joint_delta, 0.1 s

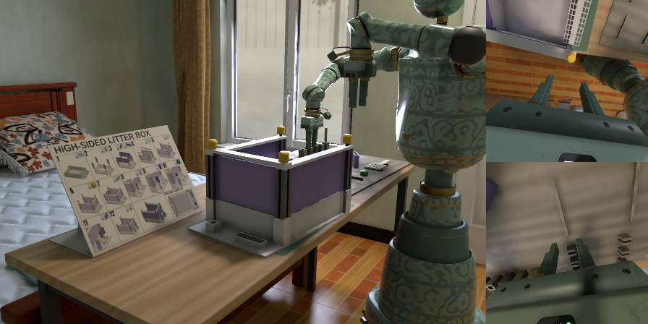R joints 83 60 -104 110 -129 82 78, 411 -301 897, 0 0 -100, 74 67 0, 34. L joints 102 53 -84 109 141 -123 52, 441 249 1131, 0 0 -100, -75 -66 0, 51. Torso joints 379. Base. Camera 953 1497 1265, -13 -96 -23, -99 14 0

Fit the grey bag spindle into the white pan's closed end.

R468489498479489469506498
